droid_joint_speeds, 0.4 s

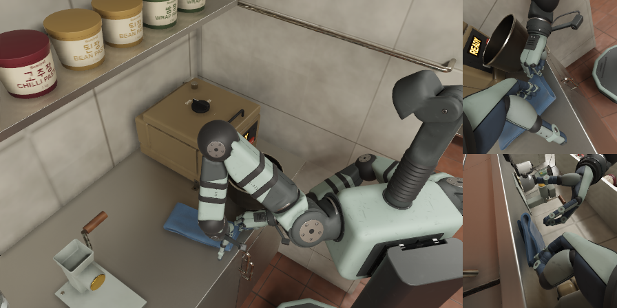R joints 65 -11 62 88 -11 28 -123, 292 308 13, 28 48 -83, -6 87 49, 0, tips 18 37 67, 16 33 102, 5 37 63, -8 34 56. L joints 152 36 -71 144 -41 -1 -106, 199 378 74, -18 9 -98, -86 47 20, 81, tips 13 11 103, 18 -89 104, 3 -88 105, -11 -90 102. Torso joints 772. Camera -389 519 1086, 69 -17 -71, -19 -98 5

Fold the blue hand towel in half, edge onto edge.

[0.00, 0.00, 0.00, 0.00, 0.00, 0.00, 0.00, 1.00, 0.000, 0.000, 0.000, 0.000, 0.003, 0.001, 0.000, 0.000, 0.000, 0.000, 0.000, 0.000, -0.02, -0.12, 0.48, -0.35, 0.02, -0.18, 0.49, 0.00, 0.000, 0.000, 0.000, 0.000, 0.000, 0.000, 0.000, 0.000, 0.000, 0.000, 0.000, 0.000, 0.000]
